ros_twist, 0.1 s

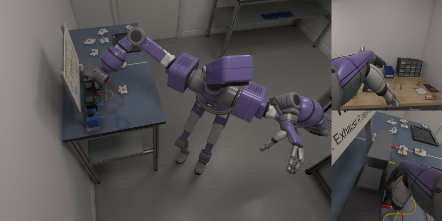R 293 -666 56, 35 -12 -93, -81 -53 -24, 0, tips 12 37 105, 19 56 108, 6 45 62, -10 43 56. L 415 343 454, 77 -17 -61, -50 -76 -41, 96, tips 15 12 123, 21 -106 124, 4 -106 125, -13 -107 122. Base. Camera 899 147 1172, -52 -27 -81, -51 86 4

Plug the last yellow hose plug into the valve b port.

right_twist: {linear: {x: -0.018, y: 0.022, z: 0.000}, angular: {x: 0.00, y: 0.00, z: 0.09}}
right_gripper: {position: 0.000}
right_thumb: {thumb_x: 0.000, thumb_y: 0.000, thumb_z: 0.000}
right_index: {index_x: 0.000, index_y: 0.000, index_z: 0.000}
right_middle: {middle_x: 0.000, middle_y: 0.000, middle_z: 0.000}
right_ring: {ring_x: 0.000, ring_y: 0.000, ring_z: 0.000}
left_twist: {linear: {x: 0.000, y: 0.000, z: 0.000}, angular: {x: 0.00, y: 0.00, z: 0.00}}
left_gripper: {position: 0.096}
left_thumb: {thumb_x: 0.000, thumb_y: 0.000, thumb_z: 0.000}
left_index: {index_x: 0.000, index_y: 0.000, index_z: 0.000}
left_middle: {middle_x: 0.000, middle_y: 0.000, middle_z: 0.000}
left_ring: {ring_x: 0.000, ring_y: 0.000, ring_z: 0.000}
cmd_vel: {linear: {x: 0.000, y: 0.000}, angular: {z: 0.00}}
